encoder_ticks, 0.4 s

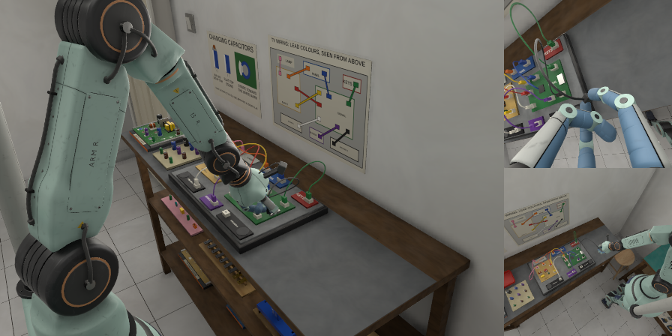R joints -17 15 134 28 -6 134, 455 135 155, 51 13 -85, -69 -53 -50, 18, tips 0 27 100, 12 2 145, -11 2 146. Torso joints 320. Base. Camera 0 -605 758, 43 76 -49, 84 -53 -8
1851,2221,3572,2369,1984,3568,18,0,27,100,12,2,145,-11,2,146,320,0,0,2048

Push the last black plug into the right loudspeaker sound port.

1669,2279,3591,2510,1782,3777,3,0,27,100,-2,-2,139,1,0,140,320,0,0,2048
